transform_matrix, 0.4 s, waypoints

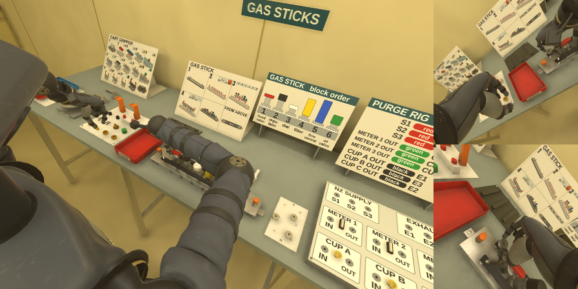R 549 181 910, 2 -2 -100, 94 34 1, 16, tips 15 25 124, 19 68 126, 6 45 63, -10 43 56, -22 42 51. L 400 390 1034, 0 -1 -100, -100 -1 0, 8, tips 15 -30 124, 15 -64 125, 6 -43 74, -10 -40 66, -22 -39 59. Base. Camera 67 -277 1520, 67 34 -66, 51 -85 8
right matrix: -0.341 0.940 0.022 0.549 0.940 0.341 -0.019 0.181 -0.025 0.015 -1.000 0.910; gripper: 0.016; thumb: 0.015 0.025 0.124; index: 0.019 0.068 0.126; middle: 0.006 0.045 0.063; ring: -0.010 0.043 0.056; little: -0.022 0.042 0.051
left matrix: 0.006 -1.000 0.001 0.400 -1.000 -0.006 -0.005 0.390 0.005 -0.001 -1.000 1.034; gripper: 0.008; thumb: 0.015 -0.030 0.124; index: 0.015 -0.064 0.125; middle: 0.006 -0.043 0.074; ring: -0.010 -0.040 0.066; little: -0.022 -0.039 0.059
base: 0.000 0.000 0.000

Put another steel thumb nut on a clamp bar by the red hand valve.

right matrix: -0.340 0.940 0.022 0.553 0.940 0.341 -0.019 0.175 -0.025 0.015 -1.000 0.942; gripper: 0.020; thumb: 0.015 0.022 0.125; index: 0.015 0.071 0.125; middle: 0.006 0.043 0.073; ring: -0.010 0.041 0.063; little: -0.021 0.039 0.056
left matrix: -0.002 -1.000 0.000 0.400 -1.000 0.002 0.003 0.390 -0.003 0.000 -1.000 1.035; index: 0.015 -0.063 0.125; middle: 0.006 -0.043 0.075; little: -0.021 -0.039 0.059
base: 0.000 0.000 -0.001
